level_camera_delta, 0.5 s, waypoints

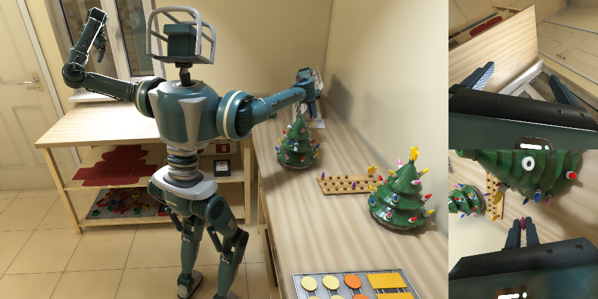R 412 624 1345, 16 85 -50, -45 51 73, 11. L -663 297 1490, -51 77 39, -66 -64 40, 110. Base. Camera 835, -2 51 86, 100 5 0

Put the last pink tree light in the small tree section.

R413476515481488504497 L500499500 B500500500
